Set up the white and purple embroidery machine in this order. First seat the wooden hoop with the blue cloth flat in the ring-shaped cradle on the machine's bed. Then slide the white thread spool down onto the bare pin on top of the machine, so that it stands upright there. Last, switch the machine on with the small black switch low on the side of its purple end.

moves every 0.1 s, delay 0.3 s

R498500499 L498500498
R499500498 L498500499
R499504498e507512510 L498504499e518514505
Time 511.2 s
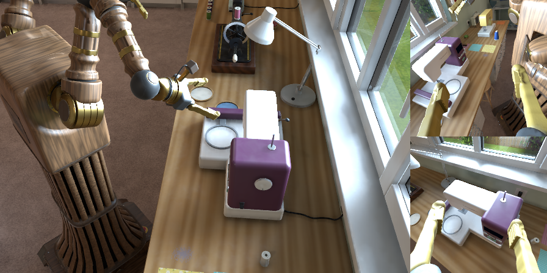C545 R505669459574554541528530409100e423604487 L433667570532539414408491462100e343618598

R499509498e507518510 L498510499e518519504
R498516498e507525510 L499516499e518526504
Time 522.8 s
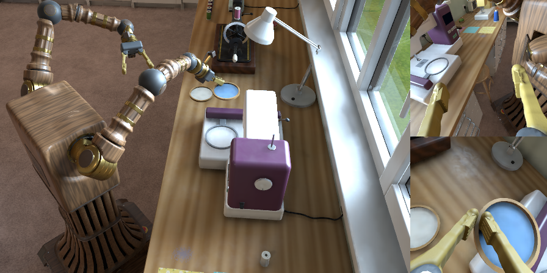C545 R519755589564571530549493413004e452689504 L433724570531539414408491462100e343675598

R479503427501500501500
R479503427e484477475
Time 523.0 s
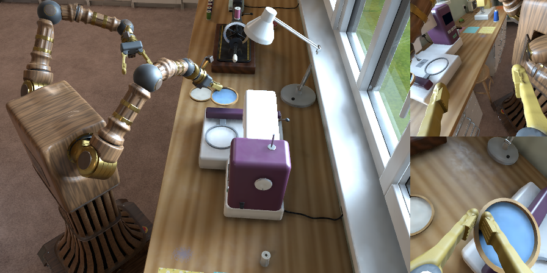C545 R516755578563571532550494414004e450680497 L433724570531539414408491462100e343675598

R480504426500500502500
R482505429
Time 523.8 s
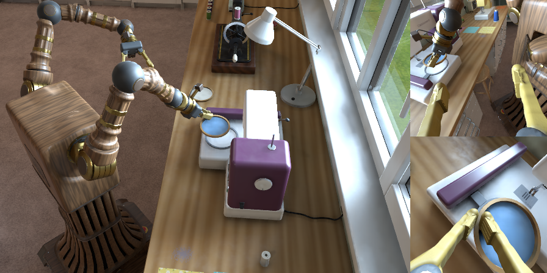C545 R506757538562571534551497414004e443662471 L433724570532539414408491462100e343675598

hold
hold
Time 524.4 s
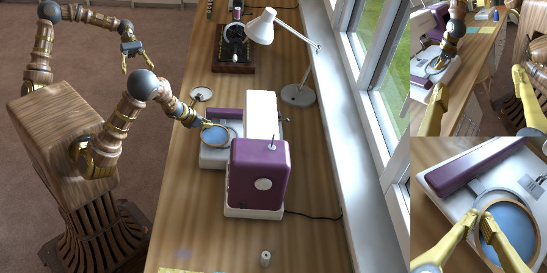C545 R506766534561571534551497414004e452666469 L433724570532539414408491462100e343675598

R517501509
R512502506
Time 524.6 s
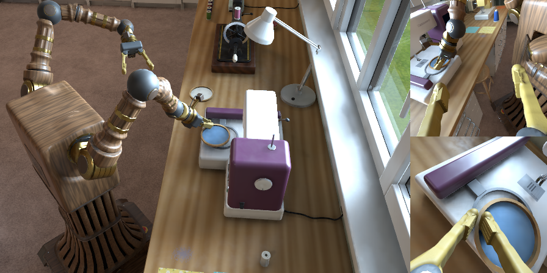C545 R506766534561571534551497414004e452667469 L433724570532539414408491462100e343675598

R506505503
R502505500
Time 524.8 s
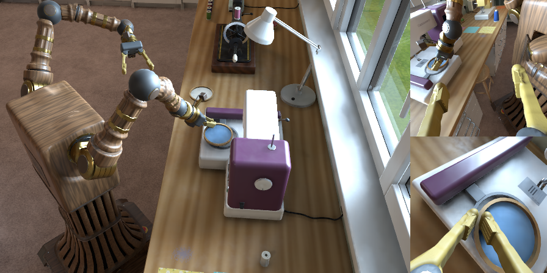C545 R510766536561571535551498414004e452667470 L433724570532539414408491462100e343675598

hold
hold
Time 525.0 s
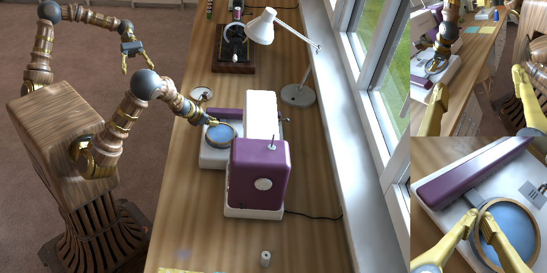C545 R512767537561571535551498414004e453668472 L433724570532539414408491462100e343675598

hold
hold
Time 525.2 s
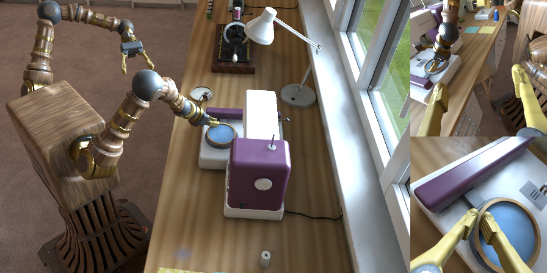C545 R512768538561571535551498414004e454669472 L433724570532539414408491462100e343675598

hold
hold
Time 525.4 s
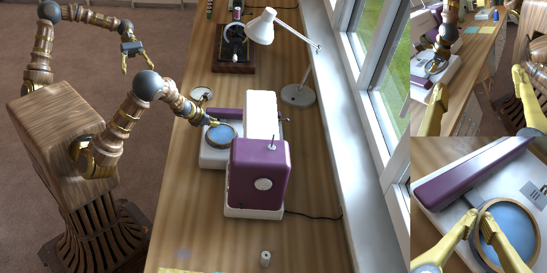C545 R512768538561571535551498414004e455670472 L433724570532539414408491462100e343675598

R499500497
hold
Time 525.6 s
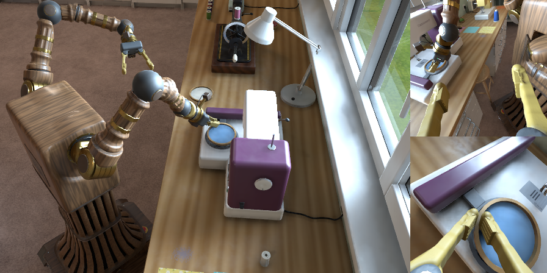C545 R513768538561571535551498414004e455670472 L433724570532539414408491462100e343675598

hold
hold
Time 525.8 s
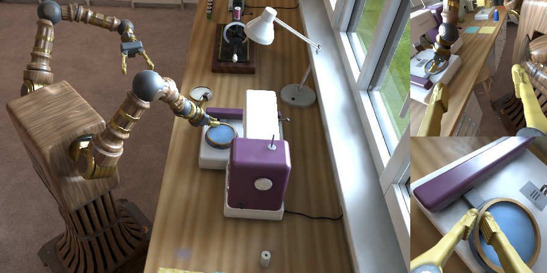C545 R513768538561571535551498414004e455670472 L433724570532539414408491462100e343675598

R498502498
R498503498
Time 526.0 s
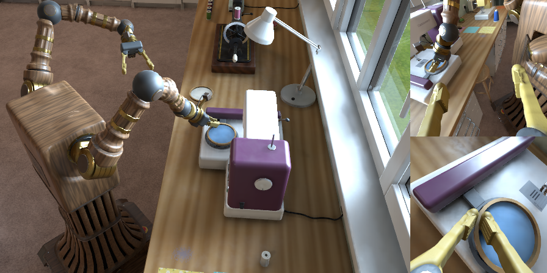C545 R513768537561571535551498414004e455670472 L433724570532539414408491462100e343675598

R498505498
R498506498
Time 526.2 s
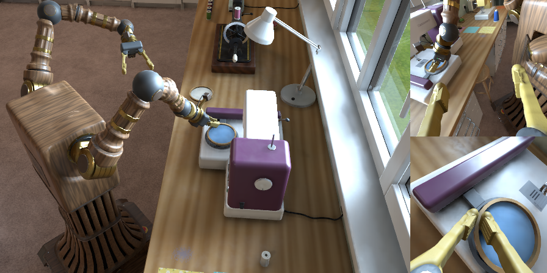C545 R513768537561571535551498414004e455670472 L433724570532539414408491462100e343675598

R498506498
R499505498
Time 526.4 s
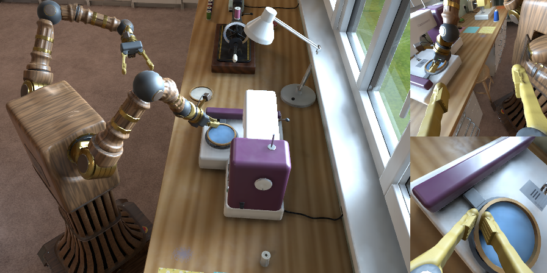C545 R512769537561571535551498414004e455670472 L433724570532539414408491462100e343675598

hold
hold
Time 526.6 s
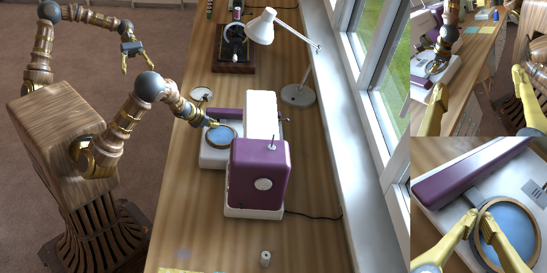C545 R512770537561571535551498414004e456670472 L433724570532539414408491462100e343675598

hold
hold
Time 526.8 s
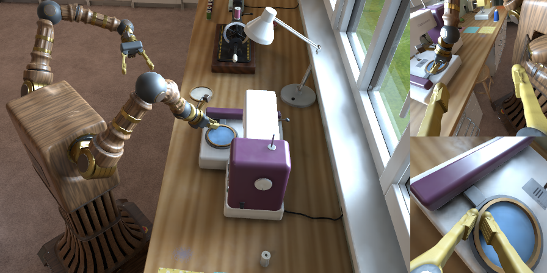C545 R512771537561571535551498414004e457671472 L433724570532539414408491462100e343675598

R499500499500500500514
R499500499500500500510
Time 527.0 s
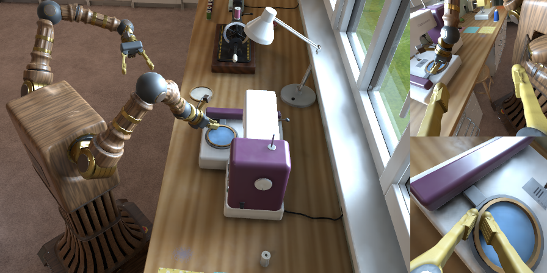C545 R512771537561571535551499414004e457671472 L433724570532539414408491462100e343675598

hold
R498500498
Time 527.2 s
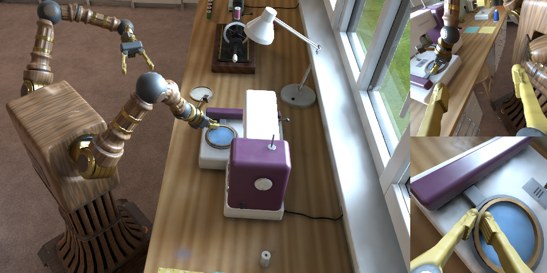C545 R512771537561571535551499414004e457671472 L433724570532539414408491462100e343675598

R498492498
R498479497
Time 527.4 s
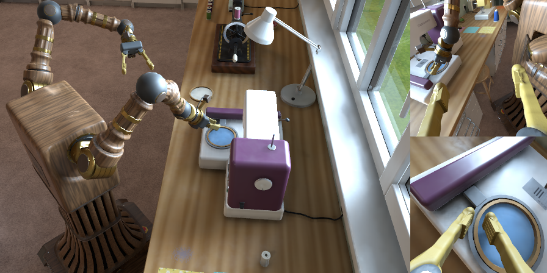C545 R512771538561571535551499414016e457671472 L433724570532539414408491462100e343675598

R492465493500500500522
R482454487
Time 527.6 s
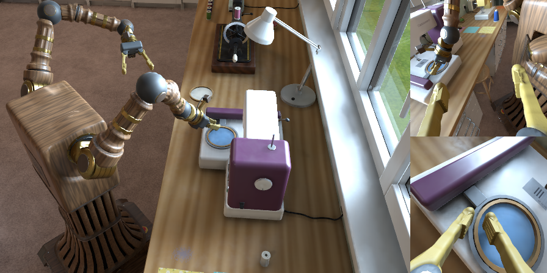C545 R512771538561571535551499414016e457671472 L433724570532539414408491462100e343675598

R472450482500500500540e444471503
R465450477e432472505
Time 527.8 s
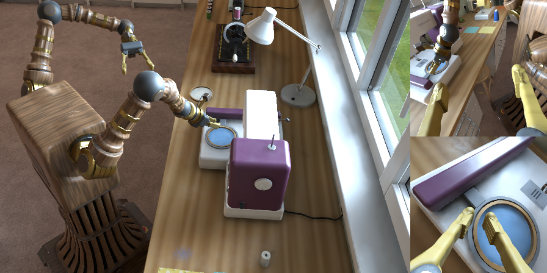C545 R512769537561571535551498414016e455670472 L433724570532539414408491462100e343675598

R465456477500501501515e432478508
R471464480e452486501
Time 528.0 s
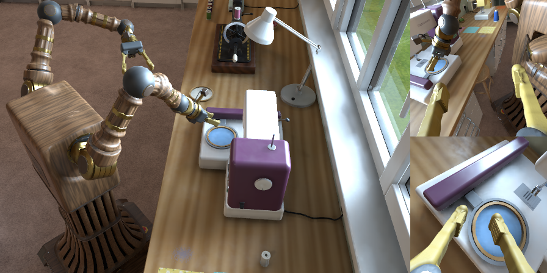C545 R509760536561571535552499414045e448665471 L433724570531539414408491462100e343675598

R480476487e489495489
R488489492e511501491
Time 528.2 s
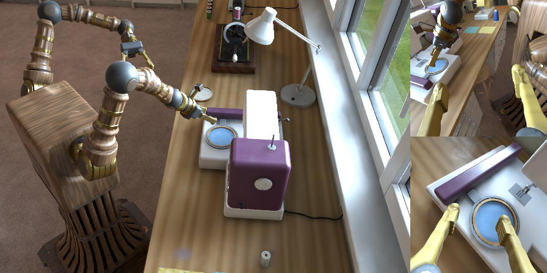C545 R504752532561571535552498415064e437659468 L433724570531539414408491463100e343675598

hold
hold
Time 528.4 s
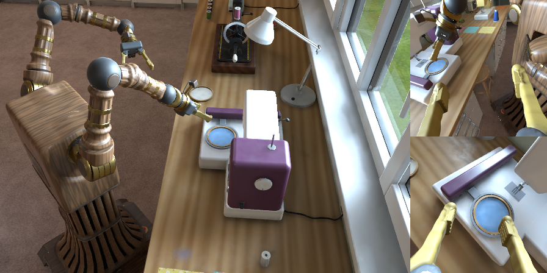C545 R499745530560571535551499414070e426655466 L433724570531539414408491463100e344675598

hold
hold
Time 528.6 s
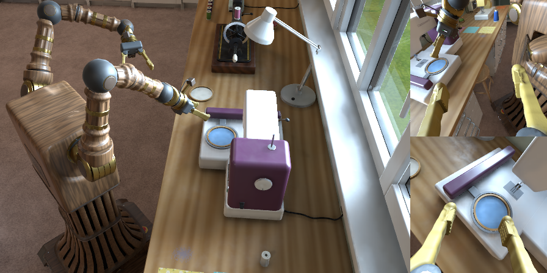C545 R498744529560572535551499414070e424654463 L433724570532539414408491462100e343675598

hold
hold
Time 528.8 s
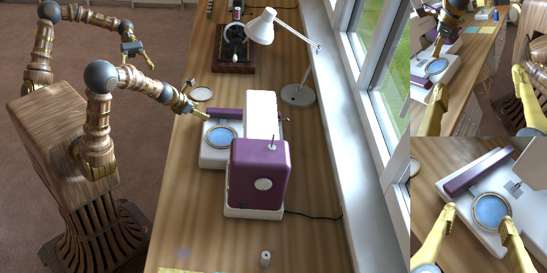C545 R497744529560572535551499414070e425654461 L433724570532539414408491462100e343675598

R498499499
hold
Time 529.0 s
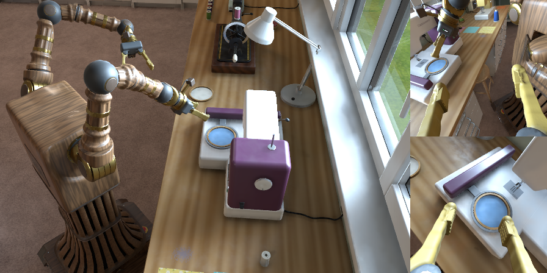C545 R497744528560572535551499414070e425654461 L433724570532539414408491462100e343675598

hold
hold
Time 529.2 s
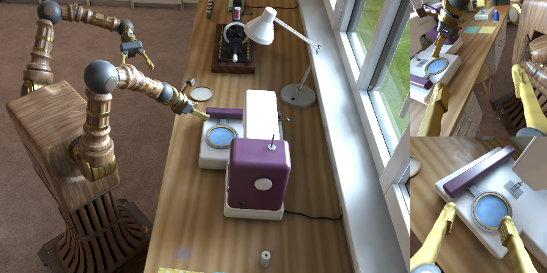C545 R497744528560572535551499414070e425654461 L433724570532539414408491462100e343675598

hold
R499498490498504499500
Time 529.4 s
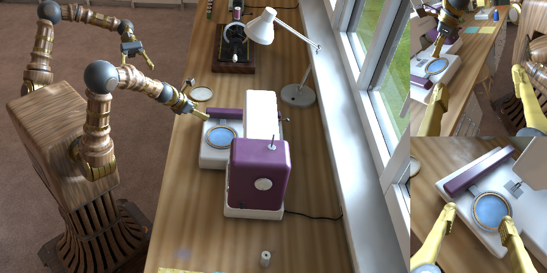C545 R497744528560572535551499414070e425654461 L433724570532539414408491462100e343675598

R498498481495509499500e515504503
R497497471492515499500e520504495
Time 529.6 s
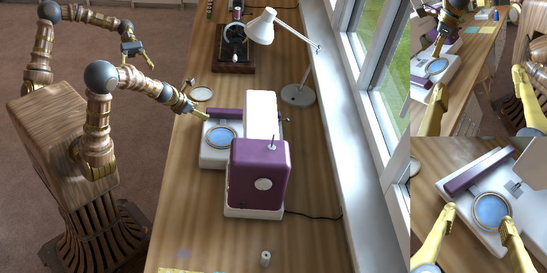C545 R497744529560572535551499414070e425654461 L433724570532539414408491462100e343675598

R496495464491518499500e524505491
R495494460490520499500e522505493
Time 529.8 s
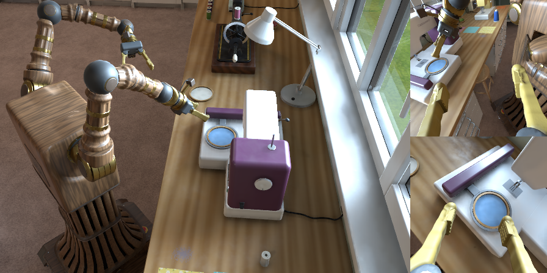C545 R497744527561573532549498413070e425654461 L433724570532539414408491462100e343675598

R495493458489521498503e516504500
R495492457489522498503e511504506
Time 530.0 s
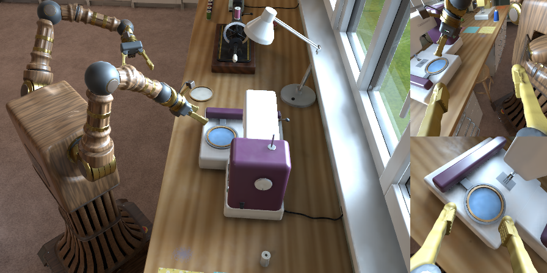C545 R497745523563574523542493409070e426654460 L433724570532539414408491462100e343675598

R495492456489523498496e507503512
R495492455489523497500e504502515
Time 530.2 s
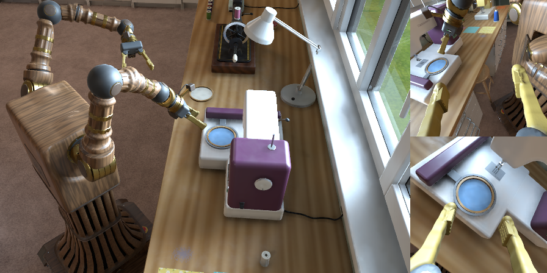C545 R496746516564576512532487406071e428655457 L433724570532539414408491462100e343675598

R495492454489523497500
R495492454489522496500
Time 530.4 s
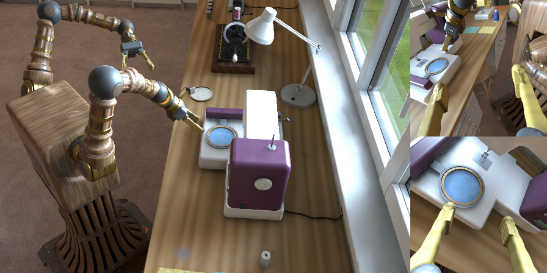C545 R495746509565576498520481404072e429655456 L433724570532539414408491462100e343675598

R495493453489522496500
R495493451489522496500
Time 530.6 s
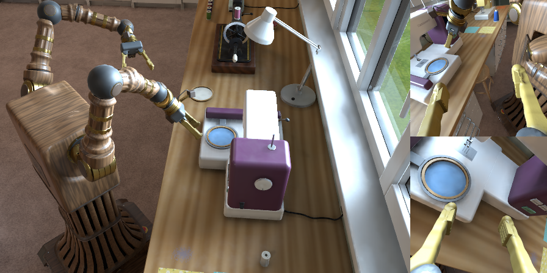C545 R495746502565575485508474404069e428655457 L433724570532539414408491462100e343675598

R494494448489522496503
R494495445489523496503
